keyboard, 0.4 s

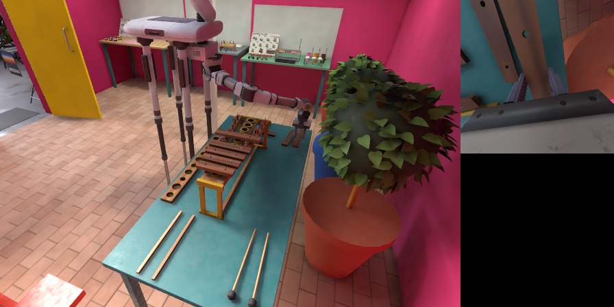R 473 852 1416, 1 100 -1, 91 -1 -42, 41. Base. Camera 933, 1 58 82, 100 -1 0

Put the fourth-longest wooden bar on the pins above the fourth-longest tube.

> a52 r93 s30 e9 x13
